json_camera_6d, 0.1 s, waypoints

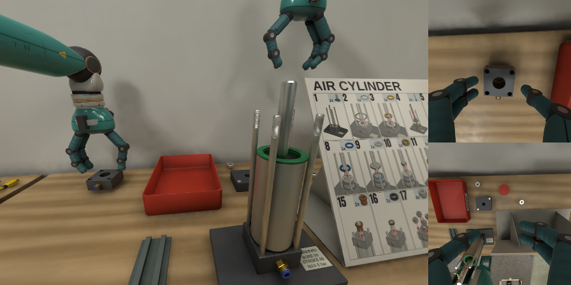R 176 -171 361, -1 95 31, 99 -4 16, 60, tips 0 -39 137, 12 38 139, -12 38 139. L -285 59 421, 0 95 30, 100 -1 4, 71, tips 0 45 145, 12 -43 147, -12 -44 146. Base. Head -9 17. Camera 241, 0 -96 -30
{"right": {"position": [0.176, -0.171, 0.361], "rotation": [-0.166, -0.302, 0.939, 0.986, -0.042, 0.161], "gripper": 0.060, "thumb": [0.000, -0.039, 0.137], "index": [0.012, 0.038, 0.139], "middle": [-0.012, 0.038, 0.139]}, "left": {"position": [-0.285, 0.059, 0.421], "rotation": [-0.042, -0.302, 0.952, 0.999, -0.013, 0.040], "gripper": 0.071, "thumb": [0.000, 0.045, 0.145], "index": [0.012, -0.043, 0.147], "middle": [-0.012, -0.044, 0.146]}, "base": [0.000, 0.000, 0.000], "head": [-0.151, 0.300]}

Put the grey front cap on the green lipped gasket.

{"right": {"position": [0.176, -0.171, 0.361], "rotation": [-0.166, -0.302, 0.939, 0.986, -0.042, 0.161], "gripper": 0.060, "thumb": [0.000, -0.038, 0.137], "index": [0.012, 0.039, 0.139], "middle": [-0.012, 0.037, 0.138]}, "left": {"position": [-0.285, 0.061, 0.422], "rotation": [-0.041, -0.302, 0.952, 0.999, -0.013, 0.039], "gripper": 0.072, "thumb": [0.000, 0.045, 0.145], "index": [0.012, -0.043, 0.147], "middle": [-0.012, -0.043, 0.146]}, "base": [0.000, 0.000, 0.000], "head": [-0.168, 0.301]}
